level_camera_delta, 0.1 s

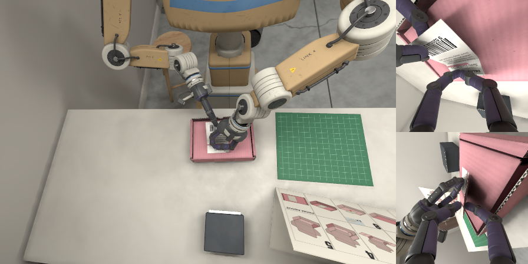R -37 666 273, 40 35 -85, 2 92 39, 4, tips 0 -9 144, 0 12 144. L -33 692 194, -44 88 -19, 85 34 -40, 0, tips 0 1 144, 0 -8 147. Base. Camera 1573, -14 93 34, 99 15 0

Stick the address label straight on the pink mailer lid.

R500500500501500500503t500495500i500502500 L500503500500500500500t500474482i500544466 B500500500
